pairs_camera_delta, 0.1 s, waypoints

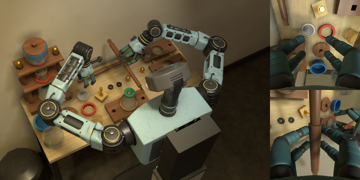R -53 -140 1819, -65 65 39, -56 -7 -82, 17, tips 18 -16 129, 19 17 131, -19 17 131, -19 -17 130. L -236 -47 1807, -5 56 83, 53 72 -45, 40, tips 18 28 131, 19 -28 131, -19 -28 131, -19 28 131. Camera 1671, 6 -55 -83

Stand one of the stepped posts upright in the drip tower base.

R: position x=+23 y=+11 z=-9 rotation rx=-20.0 ry=+5.2 rz=+9.6 grip=-14 thumb thumb_x=+0 thumb_y=+23 thumb_z=-11 index index_x=+0 index_y=-37 index_z=-23 middle middle_x=+0 middle_y=-37 middle_z=-23 ring ring_x=+0 ring_y=+36 ring_z=-22 | L: position x=+24 y=-21 z=+59 rotation rx=+0.2 ry=-0.3 rz=+0.4 grip=-1 thumb thumb_x=+0 thumb_y=-1 thumb_z=+0 index index_x=+0 index_y=+0 index_z=+0 middle middle_x=+0 middle_y=+0 middle_z=+0 ring ring_x=+0 ring_y=+0 ring_z=+0
